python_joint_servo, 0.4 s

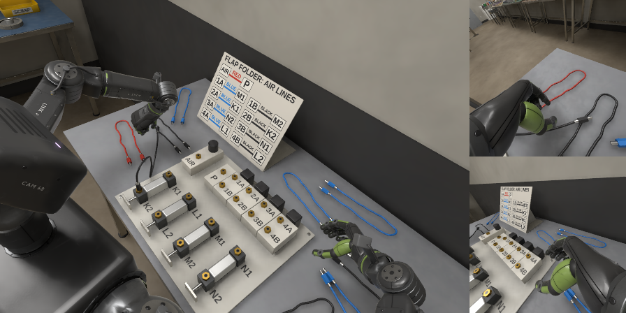R joints 54 82 -58 94 129 -49 -1, 470 -334 158, -11 67 -73, 99 17 1, 60, tips 15 10 125, 21 84 125, 4 84 125, -12 85 122, -28 87 110. L joints 102 38 -126 72 -91 96 1, 526 406 77, 27 20 -94, 80 -59 10, 15, tips 15 -26 124, 15 -67 125, 7 -43 74, -10 -40 66, -21 -39 59. Torso joints 407. Base. Camera 15 -362 826, 58 40 -71, 61 -79 6
right.servo_j([0.945, 1.425, -1.005, 1.647, 2.244, -0.863, -0.021])
right.gripper.move(0.060)
right.move_thumb(0.015, 0.010, 0.125)
right.move_index(0.021, 0.084, 0.125)
right.move_middle(0.004, 0.084, 0.125)
right.move_ring(-0.012, 0.085, 0.122)
right.move_little(-0.028, 0.087, 0.110)
left.servo_j([1.782, 0.660, -2.198, 1.256, -1.582, 1.681, 0.019])
left.gripper.move(0.015)
left.move_thumb(0.015, -0.026, 0.124)
left.move_index(0.015, -0.067, 0.125)
left.move_middle(0.007, -0.043, 0.074)
left.move_ring(-0.010, -0.040, 0.066)
left.move_little(-0.021, -0.039, 0.059)
torso.move(0.407)
base.move(0.000, 0.000, 0.000)

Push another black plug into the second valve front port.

right.servo_j([0.944, 1.425, -1.005, 1.647, 2.246, -0.862, -0.023])
right.move_middle(0.004, 0.085, 0.125)
left.servo_j([1.669, 0.538, -2.225, 1.099, -1.825, 1.619, 0.043])
left.gripper.move(0.014)
left.move_thumb(0.016, -0.025, 0.124)
left.move_index(0.015, -0.068, 0.125)
left.move_ring(-0.010, -0.041, 0.065)
